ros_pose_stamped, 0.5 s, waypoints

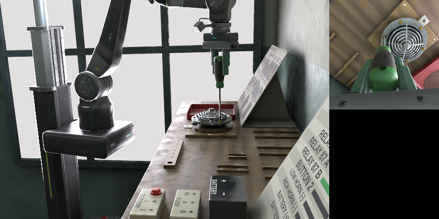R 607 -94 219, 0 0 -100, -89 46 -1, 31. Base. Camera 893 -1253 378, -38 90 -23, 92 38 -4
pose: {position: {x: 0.6074, y: -0.0940, z: 0.2195}, orientation: {x: -0.519, y: 0.855, z: -0.002, w: 0.002}}
gripper: {position: 0.0314}
base: {forward: 0.0000, left: 0.0000, turn_left: 0.000}

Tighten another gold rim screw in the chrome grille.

pose: {position: {x: 0.6095, y: -0.0970, z: 0.2187}, orientation: {x: -0.098, y: 0.995, z: -0.001, w: 0.001}}
gripper: {position: 0.0215}
base: {forward: -0.0001, left: 0.0004, turn_left: 0.000}
